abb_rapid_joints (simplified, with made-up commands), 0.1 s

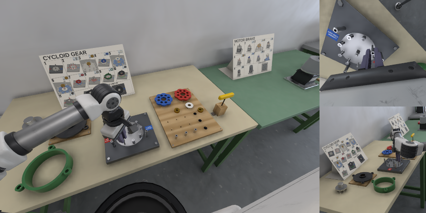R joints -74 98 81 137 77 90 66, 558 23 65, 0 0 -100, -77 64 0, 11. Torso joints 605. Base. Camera 246 -27 535, 66 -24 -72, -34 -94 0
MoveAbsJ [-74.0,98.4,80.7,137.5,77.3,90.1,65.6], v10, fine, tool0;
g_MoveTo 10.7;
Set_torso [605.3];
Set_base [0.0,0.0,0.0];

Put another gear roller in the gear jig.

MoveAbsJ [-73.9,98.3,81.0,137.4,77.7,90.0,65.6], v20, fine, tool0;
g_MoveTo 0.0;
